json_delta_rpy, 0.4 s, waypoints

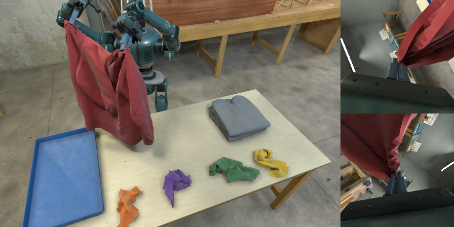R 456 -220 1567, 87 -14 -47, 43 65 62, 4. L 669 83 1556, 90 -8 -44, -35 50 -80, 4. Base. Camera 1398 324 1938, -71 -6 -70, -8 100 0

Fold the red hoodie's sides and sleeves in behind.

{"right": {"position": {"x": 4.5, "y": 8.7, "z": 1.0}, "rotation": {"roll": 0.0, "pitch": -0.1, "yaw": 0.4}, "grip": 0.00}, "left": {"position": {"x": 1.2, "y": 11.0, "z": -0.2}, "rotation": {"roll": 0.0, "pitch": -0.5, "yaw": 0.7}, "grip": 0.01}, "base": {"forward": -1.6, "left": -4.0, "turn_left": -0.3}}
